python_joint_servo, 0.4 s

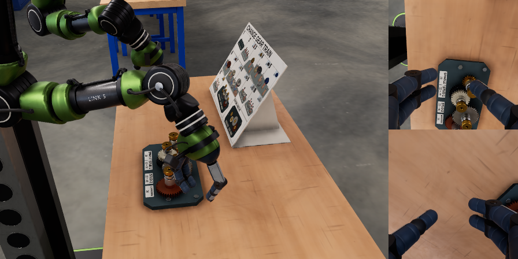R joints 15 -17 121 -19 -69 -150, 390 -339 163, 0 0 -100, -72 69 0, 38, tips 0 -28 145, 12 27 146, -12 27 146. L joints -46 -27 133 -29 -78 -134, 294 77 188, 0 0 -100, 100 3 0, 40, tips 0 29 146, 12 -27 147, -12 -28 147. Torso joints 845. Base. Camera 327 -951 698, 8 84 -53, 99 -10 -2
right.servo_j([0.264, -0.297, 2.120, -0.334, -1.204, -2.624])
right.gripper.move(0.038)
right.move_thumb(0.000, -0.028, 0.145)
right.move_index(0.012, 0.027, 0.146)
right.move_middle(-0.012, 0.027, 0.146)
left.servo_j([-0.799, -0.467, 2.313, -0.506, -1.358, -2.335])
left.gripper.move(0.040)
left.move_thumb(0.000, 0.029, 0.146)
left.move_index(0.012, -0.027, 0.147)
left.move_middle(-0.012, -0.028, 0.147)
torso.move(0.845)
base.move(0.000, 0.000, 0.000)

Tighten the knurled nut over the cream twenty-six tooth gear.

finish()
